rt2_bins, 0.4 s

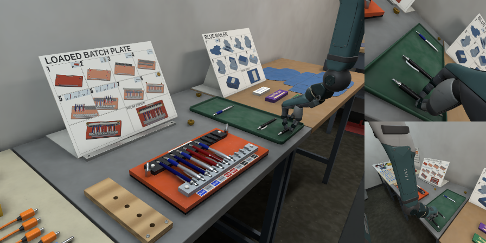R -38 -392 20, -5 0 -100, -21 -98 1, 0, tips 15 37 124, 16 58 126, 7 44 71. Base. Camera 930 -78 460, -69 -58 -42, -66 75 5

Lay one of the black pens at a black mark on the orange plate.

0 128 128 137 128 128 128 255 128 128 128 128 128 128 128 128 128 128 128 128
